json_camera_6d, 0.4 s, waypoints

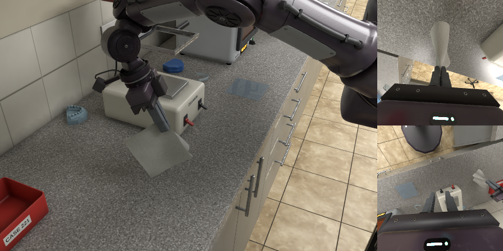R 230 -273 936, -26 84 48, -55 28 -79, 26. L -57 -1 842, 38 78 49, 11 -56 82, 4. Camera 647, 2 -82 -57
{"right": {"position": [0.230, -0.273, 0.936], "rotation": [0.792, 0.469, -0.392, -0.553, 0.277, -0.786], "gripper": 0.026}, "left": {"position": [-0.057, -0.001, 0.842], "rotation": [-0.916, 0.261, 0.304, 0.111, -0.564, 0.818], "gripper": 0.004}}

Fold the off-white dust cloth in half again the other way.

{"right": {"position": [0.230, -0.273, 0.935], "rotation": [0.792, 0.469, -0.392, -0.553, 0.277, -0.786], "gripper": 0.026}, "left": {"position": [-0.055, -0.005, 0.831], "rotation": [-0.985, 0.048, 0.169, 0.113, -0.563, 0.819], "gripper": 0.003}}
